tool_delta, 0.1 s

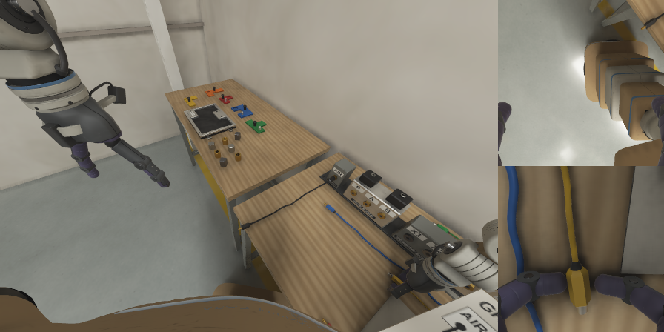R 440 603 85, 0 100 0, -86 0 -51, 22, tips 0 -20 130, 0 19 130. L -233 244 202, 0 100 0, 99 0 -15, 126, tips 0 75 146, 0 -74 147. Base. Camera 1451, 0 73 68, 100 0 0

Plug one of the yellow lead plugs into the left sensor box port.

R501500501501501501494t500503500i500495500 L500500500
